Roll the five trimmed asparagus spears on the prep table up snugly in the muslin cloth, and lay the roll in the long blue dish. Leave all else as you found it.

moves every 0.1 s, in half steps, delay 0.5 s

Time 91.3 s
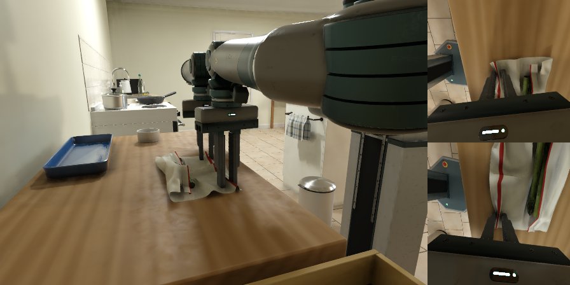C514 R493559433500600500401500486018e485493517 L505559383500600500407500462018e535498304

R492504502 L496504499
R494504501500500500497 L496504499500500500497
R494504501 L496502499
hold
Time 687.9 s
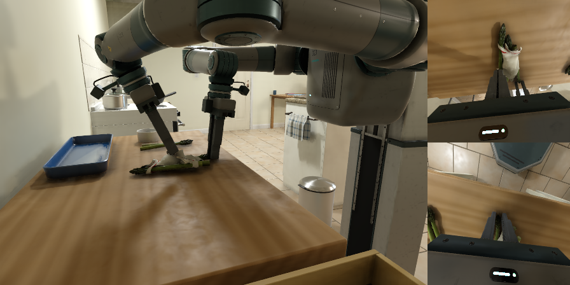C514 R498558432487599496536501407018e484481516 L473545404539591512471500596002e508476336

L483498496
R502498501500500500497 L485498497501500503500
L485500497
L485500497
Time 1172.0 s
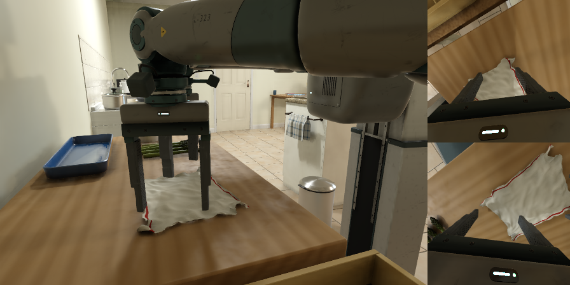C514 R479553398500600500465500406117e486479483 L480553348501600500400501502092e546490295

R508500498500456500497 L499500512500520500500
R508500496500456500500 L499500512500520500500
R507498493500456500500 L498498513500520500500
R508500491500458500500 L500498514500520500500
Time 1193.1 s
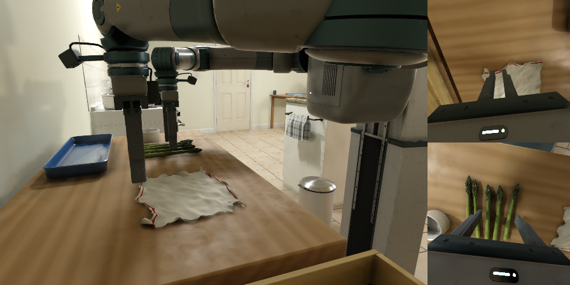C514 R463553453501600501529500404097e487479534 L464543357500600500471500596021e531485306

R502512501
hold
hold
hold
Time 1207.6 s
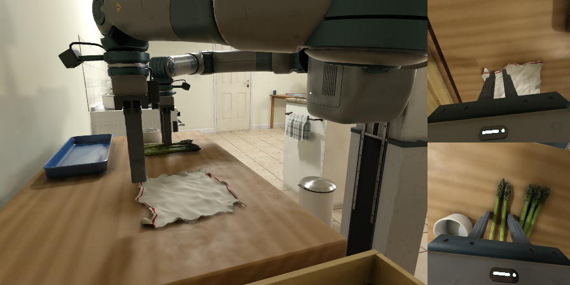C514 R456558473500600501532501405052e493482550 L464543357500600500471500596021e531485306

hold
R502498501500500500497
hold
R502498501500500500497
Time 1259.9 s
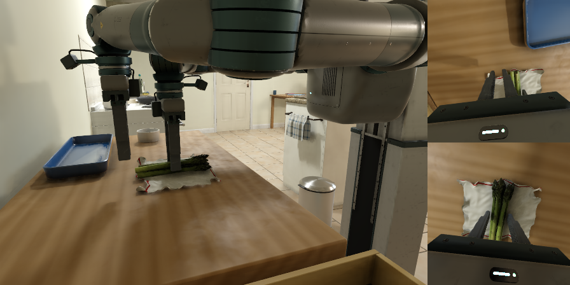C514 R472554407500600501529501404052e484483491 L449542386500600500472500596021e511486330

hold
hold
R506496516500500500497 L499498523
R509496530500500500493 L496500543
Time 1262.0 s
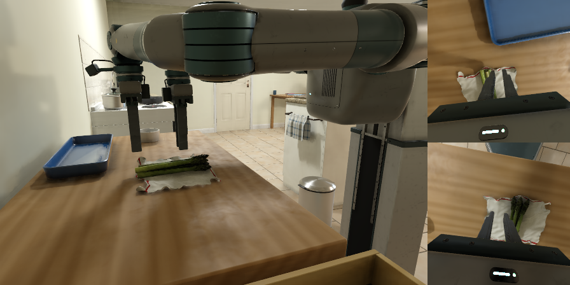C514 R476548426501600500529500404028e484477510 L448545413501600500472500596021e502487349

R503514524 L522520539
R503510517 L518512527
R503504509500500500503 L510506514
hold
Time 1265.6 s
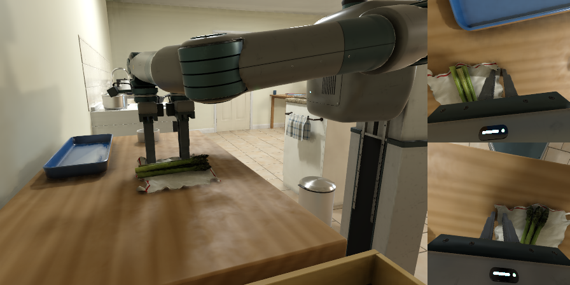C514 R476559435501600500529500404021e484484519 L452559428500600500472500596021e500496358

R504504498502500501497 L502504497500500500495
R502504497 L502504497
R503504495501500498496 L503504495500500500497
hold
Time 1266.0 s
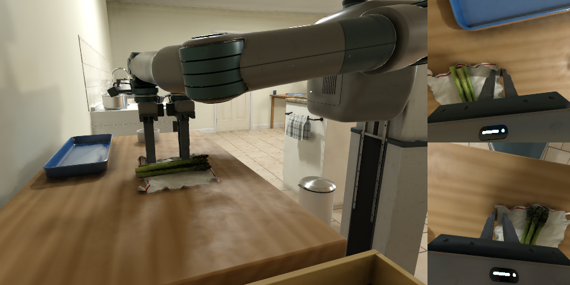C514 R476559435501600500529500404021e484484519 L452559428500600500472500596021e500496358

R503504495500500500497 L503504495500500500497
R503504495 L504504493
R503502495 L504502493
R504504493 L504504493
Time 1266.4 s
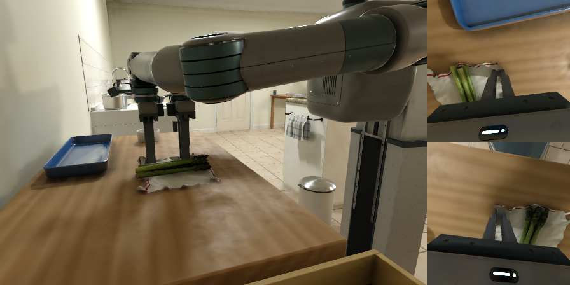C514 R476559435500600500529500404010e484484519 L453559428500600500472500596010e500496358

R504504493500500500495 L503504492500498500495
hold
R504502498
hold
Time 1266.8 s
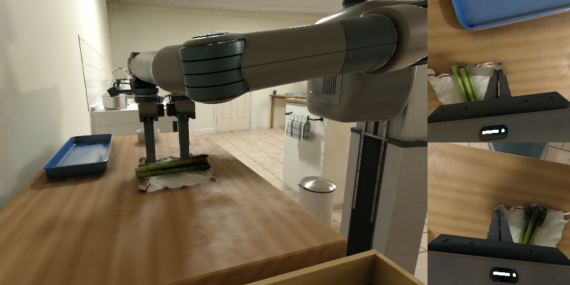C514 R477559434500600500529500404002e484484518 L453559427500600500472500596004e500496357

R504504498
hold
hold
L502502497
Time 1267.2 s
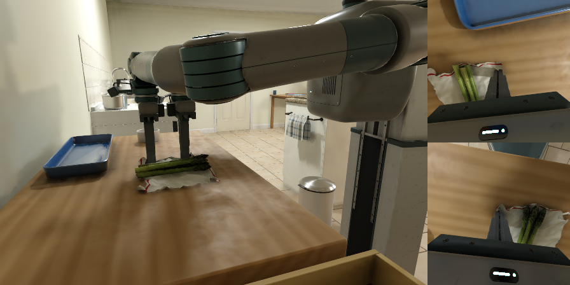C514 R477559434500600500529500404002e484484517 L453559427500600500471500596002e500496356

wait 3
R504498498 L502498497
R504494498 L501494496
R502490497 L501488496
R502486497 L501482498
R502482497 L502478497
R504480498 L502478497
R504480498 L503476495
R502480497 L503476495
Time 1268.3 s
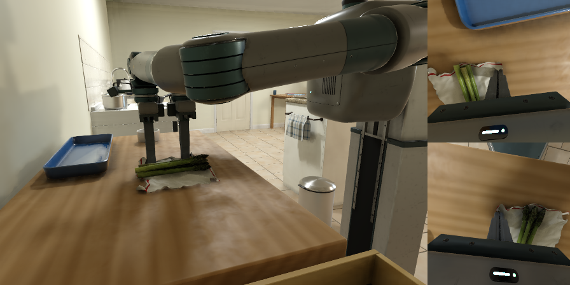C514 R477559433500600500529500404002e484484517 L453559426500600500471500596002e500496356

R503480495 L503474495
R504478493 L504474493
R504478493 L506474492
R504478493 L507474490
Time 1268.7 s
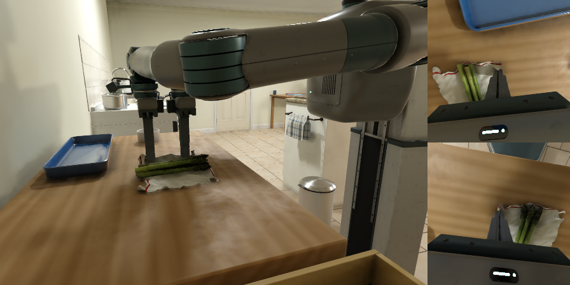C514 R477556433500600500529500404002e484482517 L453556425500600500471500596002e500494355

R504480493 L506476487
R506480492 L506476487
R504480491502500501500 L506478484
R505482489504500501500 L506480484503502499500
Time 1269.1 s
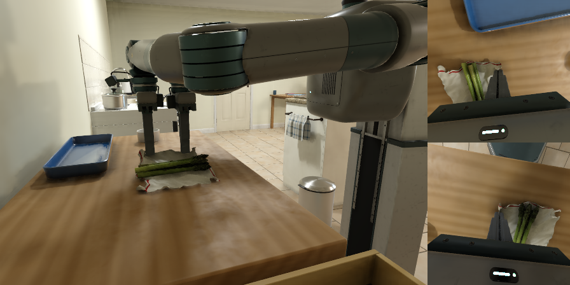C514 R477553432500600500529500404002e484480516 L453551424500600500471500596002e500492354

R506482487 L507482483504502501500
R509484487506500502500 L508484481506500502500
R509484487506500502500 L508484481508500503500
R506484487508500503500 L509484479508500503500
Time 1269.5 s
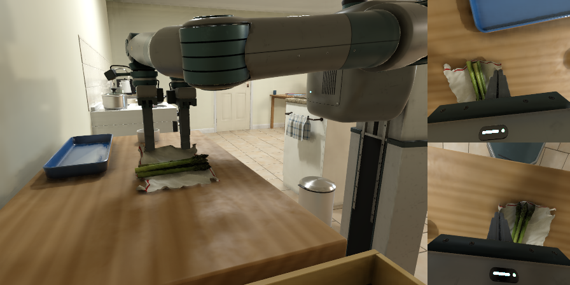C514 R478550431500600500529500404002e484478515 L454548422500600500471500596002e501490353

R506484487508500503500 L509484479508500503500
R504486486508500503500 L509484479508500503500
R505490489
L504494493
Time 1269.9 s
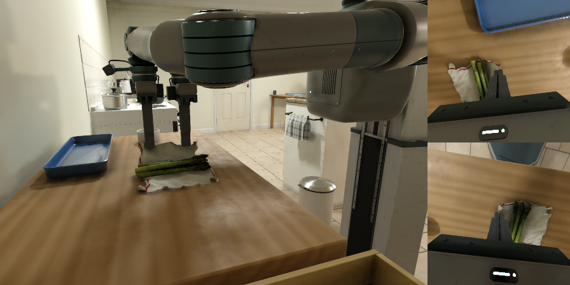C514 R479547428500600503529503404002e484476512 L455545419499600502472497596002e502489349

hold
hold
hold
hold
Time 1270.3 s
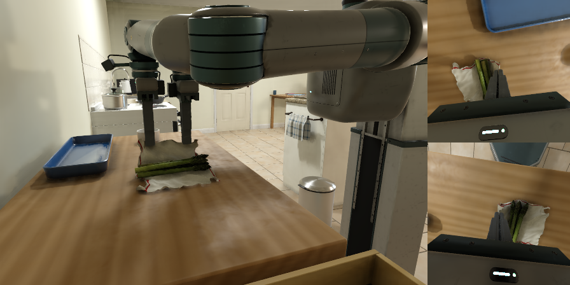C514 R479545426498600507529508405002e484474506 L456543416498600507472493596002e504490343

hold
hold
R504492498504500501500 L505490496504500501500
R506488492508500503500 L508484488509498501500
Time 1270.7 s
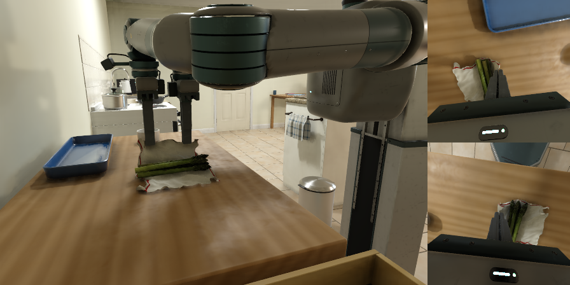C514 R479544425498600508529508405002e484473505 L456542415498600508472492596002e505490341

R507484486511500505500 L509484482512498503500
R507484483513500506500 L510488478514498504500
R507486483514500504500 L509492479514500504500
R507490483514500504500 L509496479514500504500
R508494484514500504500 L509498479514500504500
R508496484514500504500 L510496478514500504500
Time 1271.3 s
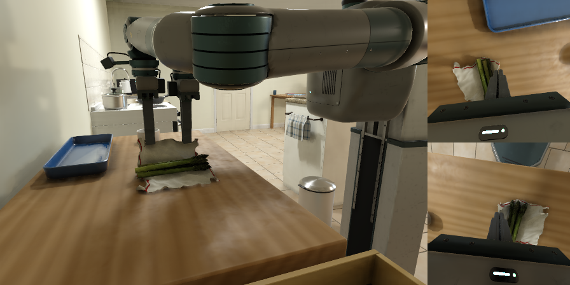C514 R480543425498599510529510405002e484472503 L456541415497599510472490595002e506490340

R508496484514500504500 L508498477515500503500
R507496483514500504500 L508502477515500503500
R507498483514500504500e512490446 L508504477514500504500
R507500483514500504500e515482445 L510504478514500504500
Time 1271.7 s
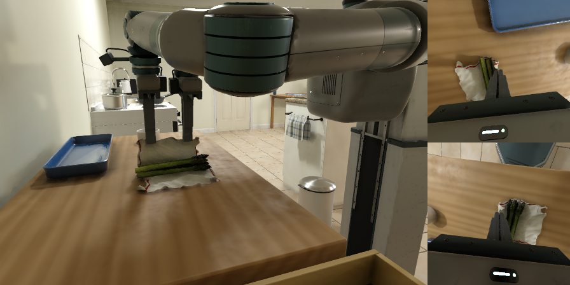C514 R481541422495598517529518406002e485469495 L458540411494598517472482594002e510492332

R508500481514500504500e518476440 L509506479514500504500
R508498481514500504500e519478443 L509506479514500504500
R507502483514498504500e518488445 L509510479514500504500
R506504484513498506500 L509512482514500504500
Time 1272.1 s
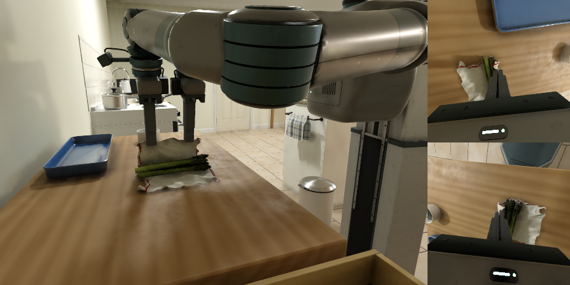C514 R482541419493596525528526408002e486468486 L459540407492596526472473592002e515495325

R506506484513500506500 L507514483514500504500
R507508486511500505500 L507516486512500503500
R508508484512500503500 L506518487512500503500
R509510487512500503500 L507518490512500503500
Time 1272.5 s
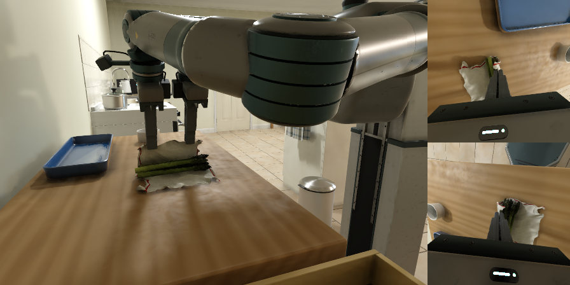C514 R482541415490594533527535410002e489464476 L460541403490594533473465590002e521498318

R506510487512500503500 L506520492512500503500
R506512487511500505500 L504520493512500503500
R505512489509500504500 L503520495511500505500
R507512490509500504500 L503518495509500504500
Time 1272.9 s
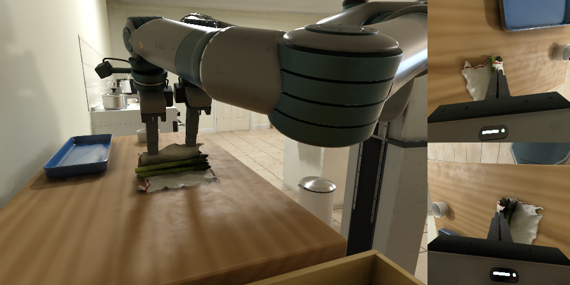C514 R483542412488591540526542413002e492464468 L461544399488590541474457587002e527502313

R504508493508500503500
L503504499
hold
hold
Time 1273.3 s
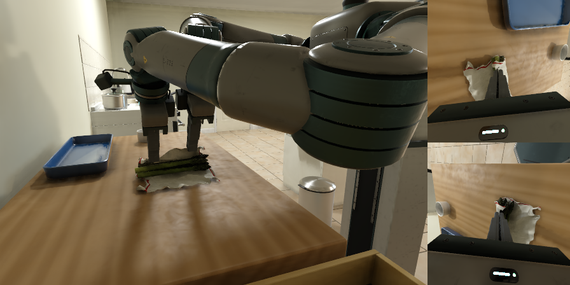C514 R484544409486587547526549417002e494466461 L462548397486587547475451583002e532506309

hold
hold
hold
R502498504
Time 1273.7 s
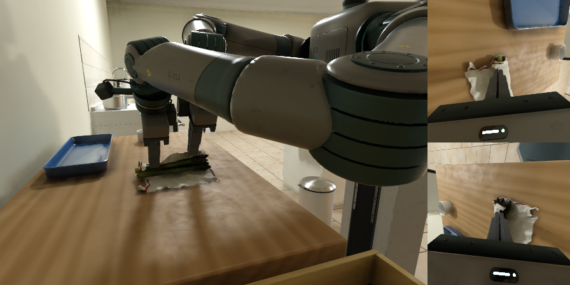C514 R485546408485585551525553419002e497467456 L462550396484585551476447581002e535509307

hold
hold
R502498504
hold
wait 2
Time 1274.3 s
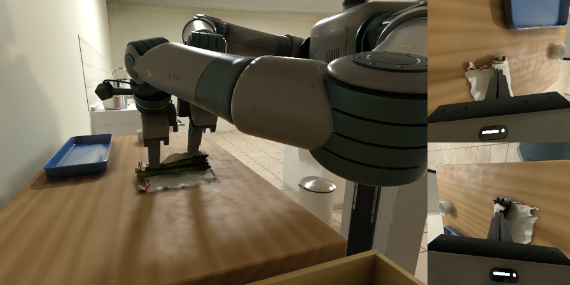C514 R485546408485585551525553419002e497467456 L462550396484585551475447581002e535509307

hold
R503502499 L502502504504500501500
R504506498 L502506504506500502500
R505510496502500501500 L502508501508500503500
R505510496 L502508501509500504500
R504508498503500502500 L503506502508500503500
R503506499 L502506504508500503500
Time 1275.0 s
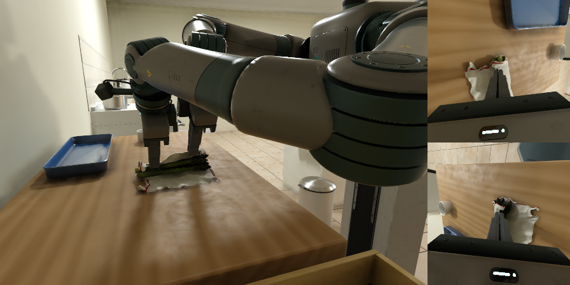C514 R485546408485585551525553419002e497467456 L462550397484585551475447581002e535509307

R503506499504500501500 L502506504506500502500
R501506498 L501506503506500502500e508506496
R501506498504500501500 L501504503506500502500
R501504498 L501504503506500502500
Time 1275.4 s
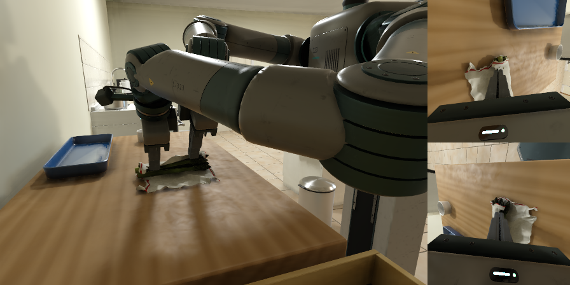C514 R485548407484584552524554419002e497469455 L462552397483582555476443579002e537510306

hold
hold
hold
hold
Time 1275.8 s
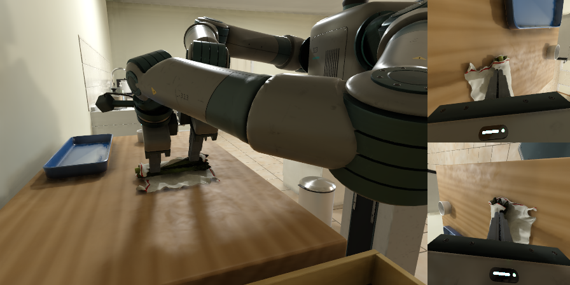C514 R485550406484583553524556421002e498470453 L462553397483580558477440576002e539512305

hold
R503500502502500501500 L503500502502500501500
R504502501 L503500502506500502500
R504504498503500502500 L504500501508500503500
R504504498 L503500499509500504500
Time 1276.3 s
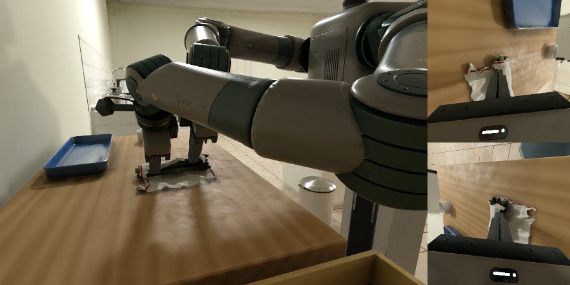C514 R485550406484582554524557421002e499471451 L462554397482578559477438575002e540513305

R504504498503498502500 L503502499509500504500
R507502497 L502502501508500503500
hold
L502498501
hold
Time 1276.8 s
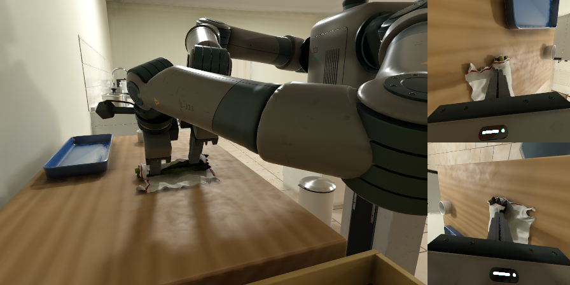C514 R485551406483582555524558422002e499471450 L462554397481576562478435573002e541514304

hold
R501498503500500500514 L502498501500500500514
R501498503500500500507 L502498501500500500507
hold
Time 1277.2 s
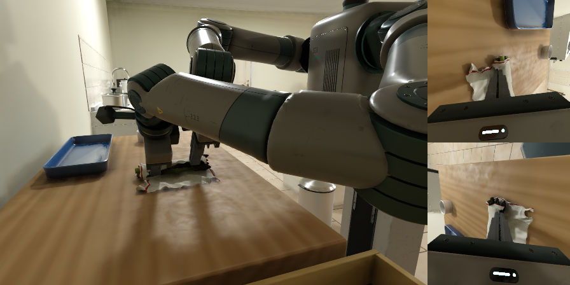C514 R486552405482581556524559423002e500472449 L462555397480574565479432570002e543515303

hold
hold
hold
hold
hold
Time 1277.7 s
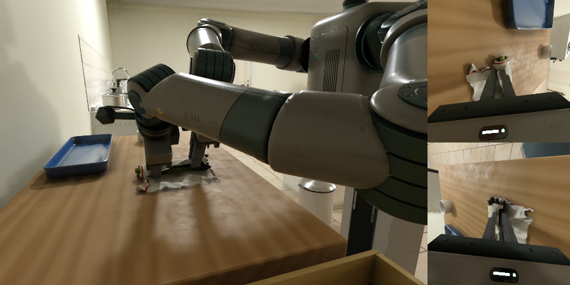C514 R486552405482581556524559423007e500472449 L462555396480573565479432570009e543515303

R503498499
R503494499 L503494499
R504492498 L504492498
R505488496 L504488493
R506486494 L506486492
R506484492e504508493 L505484489
R507482490e503520492 L505482489
R506480487e502534494 L507478486
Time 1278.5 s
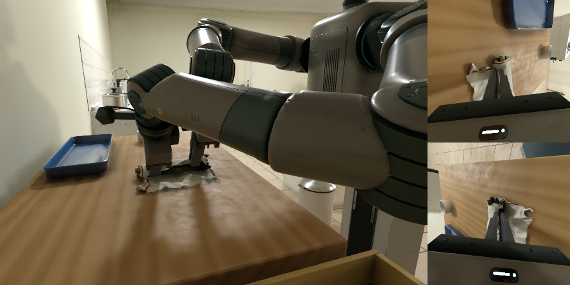C514 R486551405482581556524559423008e500472448 L462555396480573565479432570007e544515303

R505478489e501540496 L508476484
R506480492e502532494 L508476481
R505486496 L507480486
hold
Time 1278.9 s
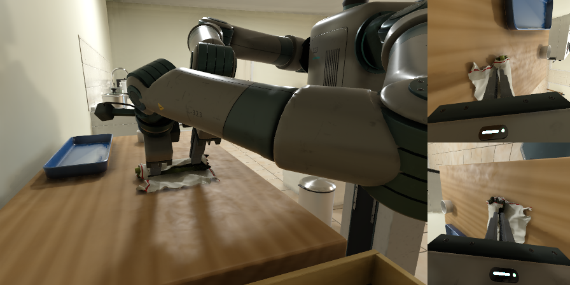C514 R486549403482581556524559423008e501471448 L463553394480573565479432570007e544514302

hold
L502496501
hold
hold
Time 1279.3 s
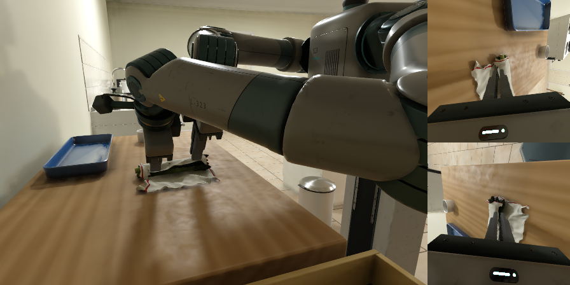C514 R487546401483581556524559423008e501477447 L464549391480573565479432570007e546513300

R494500501493500500500 L497496498494500498500
R488502499485500497503e488488518 L490496493486500496506
R483502501482502495503e485480526 L485494490482500495500
R481502499480502494503e484478531 L483494489477500494500
R482502498480500494497e486478529 L484494487477500494500
R482500495480500494496e485484533 L484492487477500494500
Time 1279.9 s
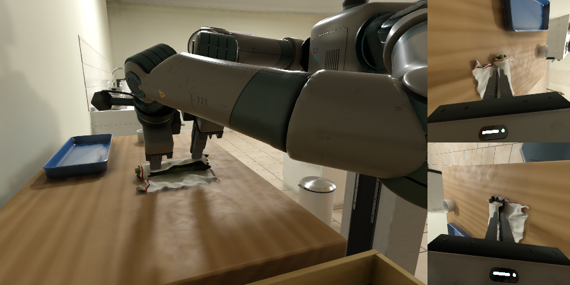C514 R487546401482581556524559423008e501477447 L464548390480573565479432570007e546512300

R482502495478500493500e483492537 L484494487478500493500
R482502495477500494495 L484494484478498493500
R482502498479500496500 L484494487477500494500
R482502498480500494500 L484492487477500494500
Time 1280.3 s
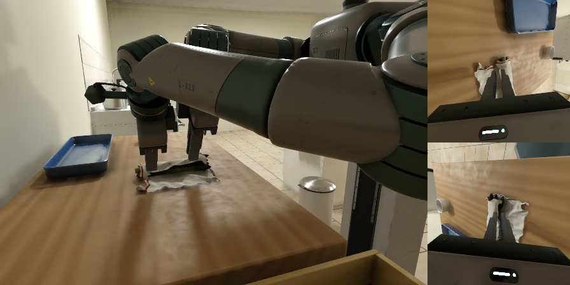C514 R484546400485586549525551418011e498474451 L462548389483579558477439576013e542509302

R482502498480500494500 L484494487477500494500
R481502497480502494500 L486494486479500496500
R488502497 L491496492485500497500
hold
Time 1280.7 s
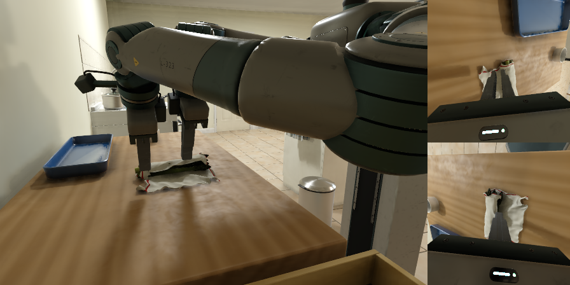C514 R481547399488592538527540412000e495472457 L459547386486587548475450583013e536505305

R500500500497500501500
R502498501
hold
hold
